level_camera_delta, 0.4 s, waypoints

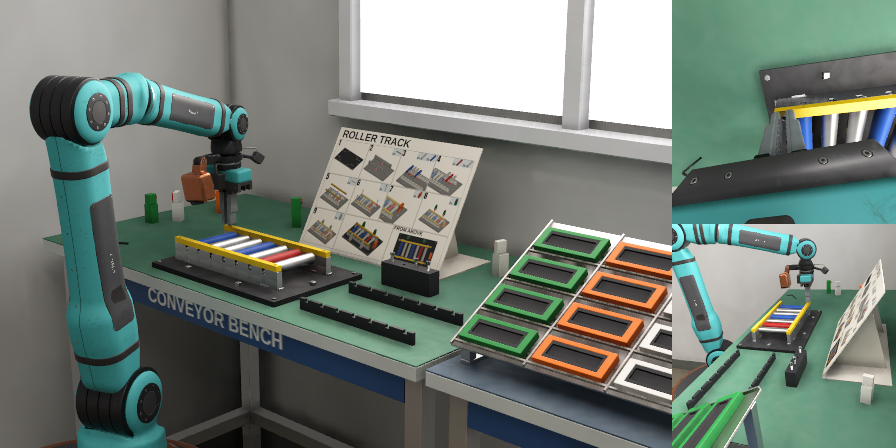R -252 607 2381, 0 100 0, 78 0 -63, 8. Base. Camera 1508, 0 25 97, 100 1 0

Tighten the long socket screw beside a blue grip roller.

R499500500500569500492
